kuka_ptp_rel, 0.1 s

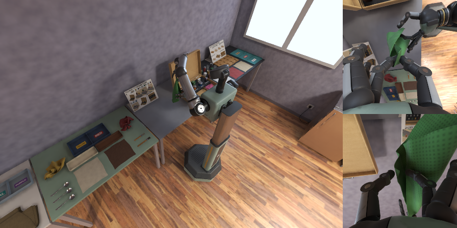R joints 16 25 -65 116 56 -34 -84, 582 -41 310, 98 17 -15, -17 99 0, 23, tips 0 -21 145, 23 102 129, 0 20 147, -23 103 129. L joints 129 -4 -125 65 -73 51 143, 597 -2 502, 0 -1 -100, -98 21 0, 0, tips 0 7 144, 23 -77 145, 0 -6 148, -23 -78 145. Torso joints 893. Base. Camera -487 985 1618, 50 -41 -76, -64 -77 -1

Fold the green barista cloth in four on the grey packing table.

R: GRIP(23.2)
